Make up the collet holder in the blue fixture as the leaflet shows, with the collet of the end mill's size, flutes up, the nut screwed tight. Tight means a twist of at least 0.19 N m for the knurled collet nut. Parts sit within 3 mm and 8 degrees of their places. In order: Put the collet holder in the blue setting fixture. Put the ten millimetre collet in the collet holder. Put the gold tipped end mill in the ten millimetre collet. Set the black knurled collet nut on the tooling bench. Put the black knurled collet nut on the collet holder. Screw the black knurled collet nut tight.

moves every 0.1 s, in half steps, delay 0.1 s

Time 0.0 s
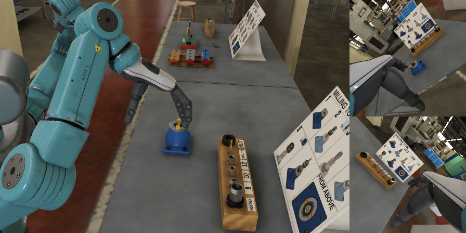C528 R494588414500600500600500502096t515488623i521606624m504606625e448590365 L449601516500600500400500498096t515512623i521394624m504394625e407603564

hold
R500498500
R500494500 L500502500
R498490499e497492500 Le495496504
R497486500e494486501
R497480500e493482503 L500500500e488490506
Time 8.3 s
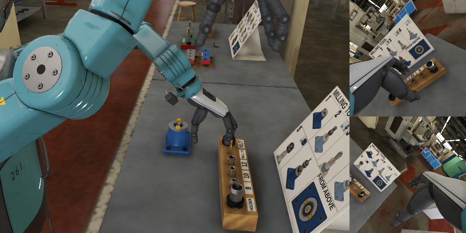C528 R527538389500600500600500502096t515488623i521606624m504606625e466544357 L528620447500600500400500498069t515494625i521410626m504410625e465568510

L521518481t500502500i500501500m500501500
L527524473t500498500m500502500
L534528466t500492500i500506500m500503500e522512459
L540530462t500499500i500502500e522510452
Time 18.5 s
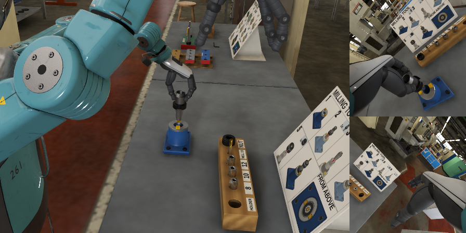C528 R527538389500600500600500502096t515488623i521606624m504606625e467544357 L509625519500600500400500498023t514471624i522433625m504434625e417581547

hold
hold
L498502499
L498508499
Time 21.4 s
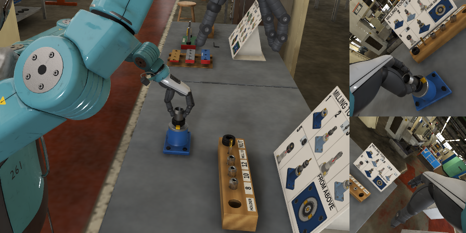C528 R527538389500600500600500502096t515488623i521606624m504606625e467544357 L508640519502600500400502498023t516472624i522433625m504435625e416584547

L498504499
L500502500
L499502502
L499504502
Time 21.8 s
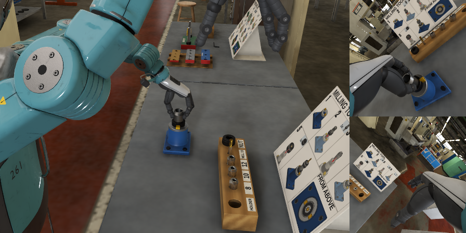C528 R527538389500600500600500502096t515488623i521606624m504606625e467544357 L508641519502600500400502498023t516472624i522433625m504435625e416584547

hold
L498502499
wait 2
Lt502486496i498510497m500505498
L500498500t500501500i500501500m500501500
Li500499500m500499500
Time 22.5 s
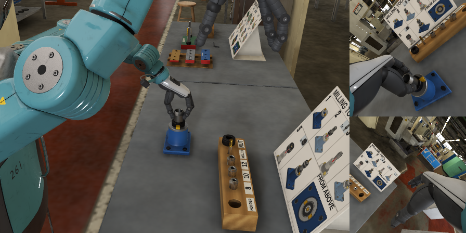C528 R527538389500600500600500502096t515488623i521606624m504606625e467544357 L508642519502600500400502498023t516472624i522433625m504434625e416584547

Lt500501500i501499500m500499500
Lt500501500i500498500m500498500
Lt500502500i500498500m500497500
Lt500509500i499491500m500491500
Lt500510500i499490500m500491500
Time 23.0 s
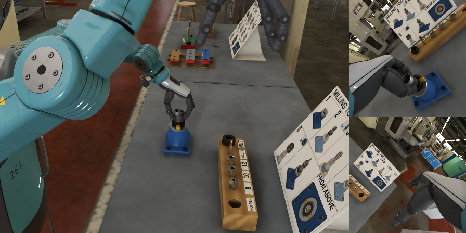C528 R527538389500600500600500502096t515488623i521606624m504606625e467544357 L508641519502600500400502498030t515475624i522429625m504431625e416584547

Li499494500
Li499499500
hold
L500498500
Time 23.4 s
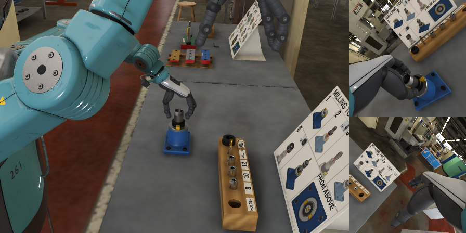C528 R527538389500600500600500502096t515488623i521606624m504606625e467544357 L508641519502600500400502498047t515484624i521422625m504423625e416584547

L500494500
L500488500
L500482500
L498474499
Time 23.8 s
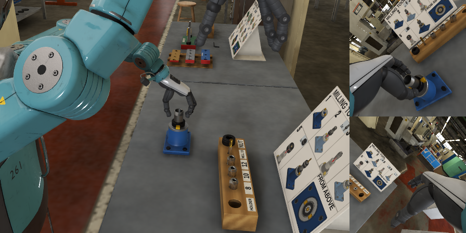C528 R527538389500600500600500502096t515488623i521606624m504606625e467544357 L508639519502600500400502498047t515484624i521422625m504423625e416584547

L498468499500500503500
L501464498
L501466498
L502470501
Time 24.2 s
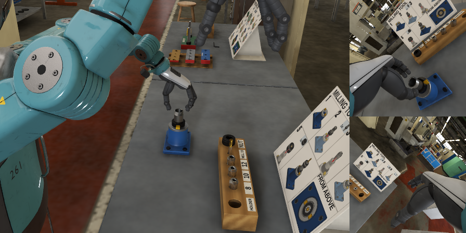C528 R527538389500600500600500502096t515488623i521606624m504606625e467544357 L508632518501600500400501498047t515484624i521422625m504423625e416583547

L500478503500500503500
L502486501
L500492500
hold
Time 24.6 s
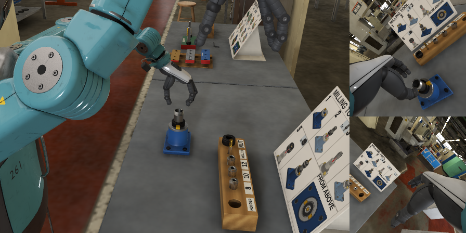C528 R527538389500600500600500502096t515488623i521606624m504606625e467544357 L508629519499600501400499498047t515484624i521422625m504423625e417582547

hold
hold
L503502495
L507502490t500499500i500501500
L514500480
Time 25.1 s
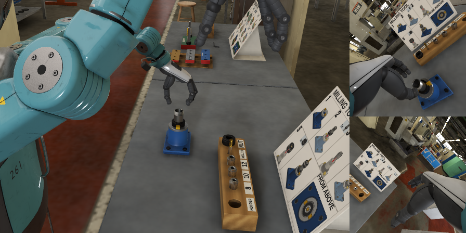C528 R527538389500600500600500502096t515488623i521606624m504606625e467544357 L508629518499600501400499498047t515484624i521422625m504423625e418582547

L520500472m500501500
L527500463
L530500455
L534500448
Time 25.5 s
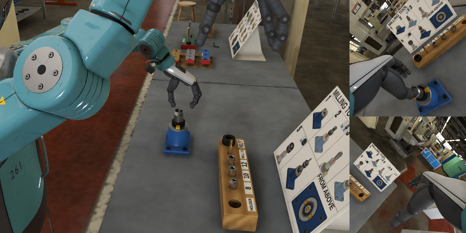C528 R527538389500600500600500502096t515488623i521606624m504606625e467544357 L512629513499600500400499498045t515483624i521423625m504423625e423581546

L538500444
L539504439t500499500i500501500
L540506437t500500501i500501500
L542506434t500496500i500503500m500502500e563490464
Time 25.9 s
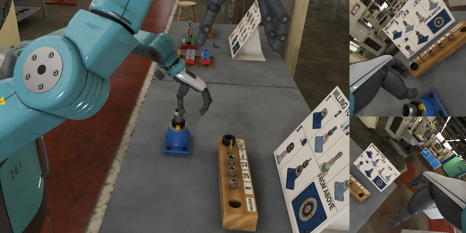C528 R527538389500600500600500502096t515488623i521606624m504606625e467544357 L520629501499600501400499498045t515483624i521423625m504423625e435580541

L544506431t500500501i500501500m500501500
L546506429t500499500
L546510429
L544514431
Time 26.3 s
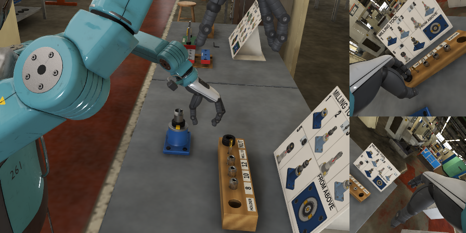C528 R527538389500600500600500502096t515488623i521606624m504606625e467544357 L530630485499600501400499498042t515482625i521425625m504425625e451579530

L543516433
L540518437e547502448
L535522441m500501500e540504450
L531524446e538510451
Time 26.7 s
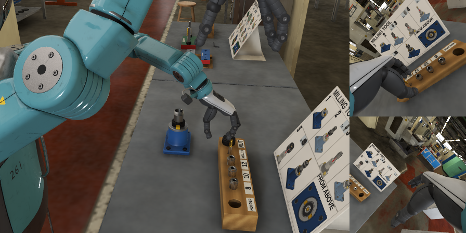C528 R527538389500600500600500502096t515488623i521606624m504606625e467544357 L538634472499600501400499498042t515482625i521425625m504425625e460580521

L529528452t500499500i500501500e533516454
L525528461e525514461
L520526468
L514520478
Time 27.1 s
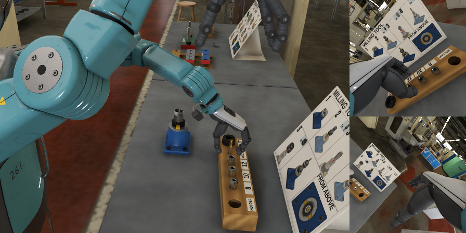C528 R527538389500600500600500502096t515488623i521606624m504606625e467544357 L545640461499600501400499498040t515481625i521426625m504425625e467583509

L509516487
L505508493
hold
L500500500
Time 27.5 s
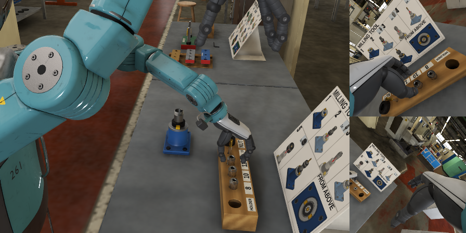C528 R527538389500600500600500502096t515488623i521606624m504606625e467544357 L547643459499600501400499498040t515481625i521426625m504425625e468584507

hold
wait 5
L500504500
L500508500
L500514500t500496499i500503499m500502499
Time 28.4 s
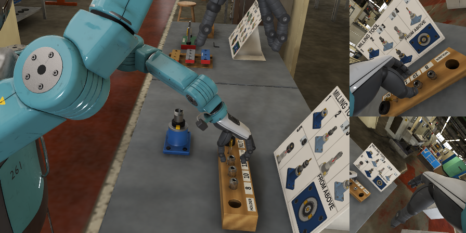C528 R527538389500600500600500502096t515488623i521606624m504606625e467544357 L547643459499600501400499498040t515481625i521426625m504425625e468584507

L501520498t500498500i500502500m500502500
L501524498t500496500i500502500
L500526497t500499500m500501500
L498524499t500497500i500501500m500501500
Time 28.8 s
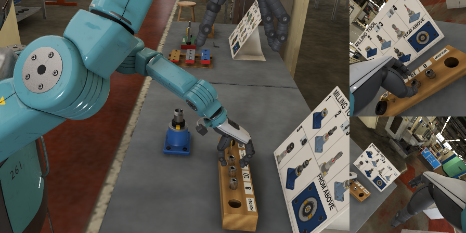C528 R527538389500600500600500502096t515488623i521606624m504606625e467544357 L547647458499600501400499498035t516478624i521428625m504427625e469587507

L500522500t499501500i500499500
L500516500t500497500i500502500m500501500
L500512500t500501500i500501500
L500506500t500501500
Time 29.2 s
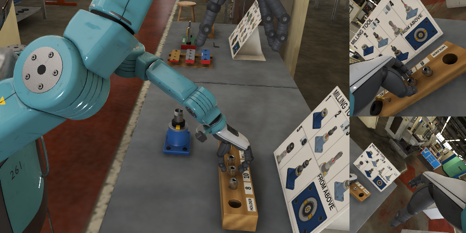C528 R527538389500600500600500502096t515488623i521606624m504606625e467544357 L547651458499600501400499498033t515477624i521428625m504428625e469589506

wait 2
Lt500499500
Lt500492499i500504500m500502500
L502500501t500498500i500501500m500501500
Lt500492498i500505499m500503499
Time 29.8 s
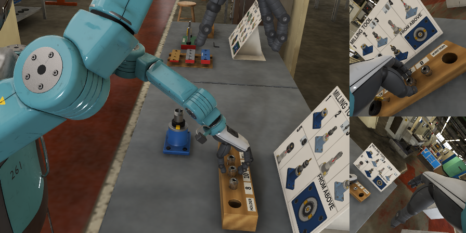C528 R527538389500600500600500502096t515488623i521606624m504606625e467544357 L547652458499600501400499498028t515474624i521431625m504429625e469589506

Lt500500501i500501500m500502500
Lt500498500i500503500m500504500
Lt500499501i500503501m500504501
Lt500496500m500504500
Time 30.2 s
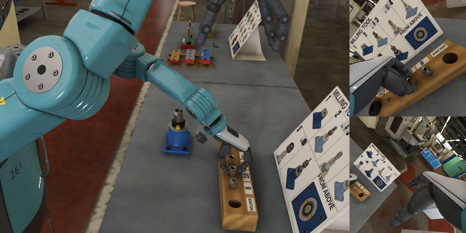C528 R527538389500600500600500502096t515488623i521606624m504606625e467544357 L547652458499600501400499498023t515472624i521434625m504433625e469589506

Lm500505500
Lt500501500i500499500m500505500
Lm500505500
Lt500493498i500506498m500501499
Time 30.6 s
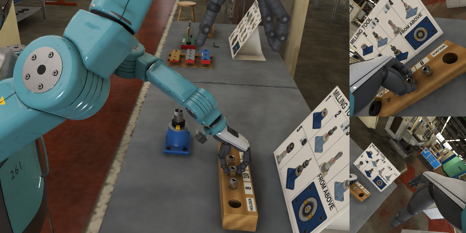C528 R527538389500600500600500502096t515488623i521606624m504606625e467544357 L547652458499600501400499498020t515471625i521434626m504438626e469589506

Lt501484496i500511497m500502498
Lt501486497i500509498m500501499
Lt501486496i500509497m500503498
Lt501486496i499510497m501504498
